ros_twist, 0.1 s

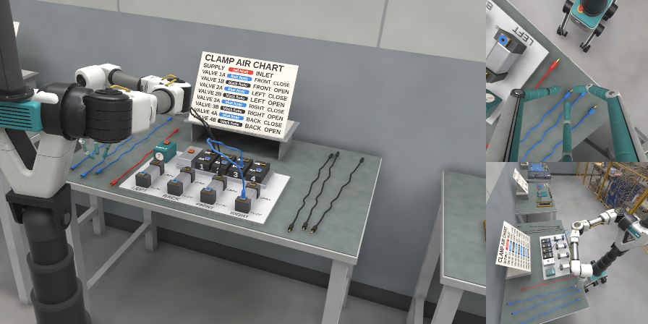R 513 93 945, -1 0 -100, -3 100 0, 30, tips 0 -22 199, 18 10 199, -19 11 199. Base. Camera -934 -678 1803, 86 14 -48, 18 -98 5

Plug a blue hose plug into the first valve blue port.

twist: {linear: {x: 0.070, y: 0.044, z: -0.114}, angular: {x: 0.00, y: 0.00, z: 0.00}}
gripper: {position: 0.031}
thumb: {thumb_x: 0.000, thumb_y: 0.000, thumb_z: 0.000}
index: {index_x: 0.000, index_y: 0.000, index_z: 0.000}
middle: {middle_x: 0.000, middle_y: 0.000, middle_z: 0.000}
cmd_vel: {linear: {x: 0.000, y: 0.000}, angular: {z: 0.00}}
